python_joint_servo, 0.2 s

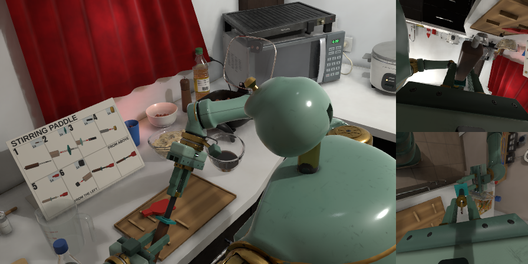R joints 90 34 -72 116 120 -77 102, 392 15 1164, -1 66 -75, -1 75 66, 22. L joints 21 42 -24 113 -81 71 -87, 390 94 1071, 0 -99 -12, 100 0 1, 26. Torso joints 380. Base. Camera -174 564 1801, 56 -65 -51, -79 -61 -8
right.servo_j([1.566, 0.589, -1.255, 2.030, 2.100, -1.337, 1.785])
right.gripper.move(0.022)
left.servo_j([0.369, 0.726, -0.412, 1.973, -1.419, 1.235, -1.513])
left.gripper.move(0.026)
torso.move(0.380)
base.move(0.000, 0.000, 0.000)

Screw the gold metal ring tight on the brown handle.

right.servo_j([1.578, 0.593, -1.269, 2.028, 2.109, -1.320, 1.870])
right.gripper.move(0.000)
left.servo_j([0.364, 0.725, -0.408, 1.974, -1.418, 1.229, -1.515])
left.gripper.move(0.000)
